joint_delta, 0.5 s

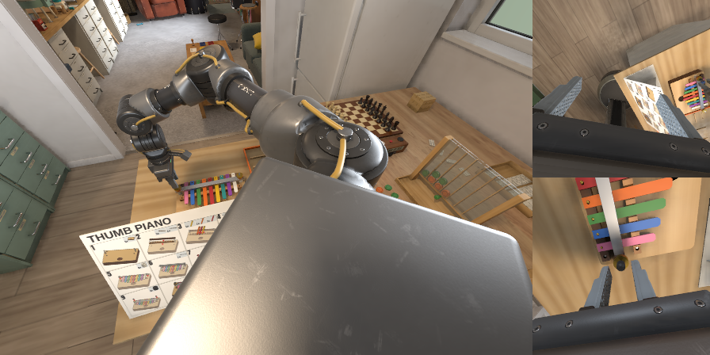R joints 87 37 -109 79 -69 2 93, 574 -343 903, 0 0 -100, -64 77 0, 30. L joints 127 -11 -142 43 -84 66 129, 625 108 1279, 0 0 -100, 0 -100 0, 110. Torso joints 812. Head -66 52. Camera 81 -69 1501, 25 -56 -79, -91 -41 0

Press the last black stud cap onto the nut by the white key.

R545629484716481458489500 L506493475497511526500500 T495 E501500
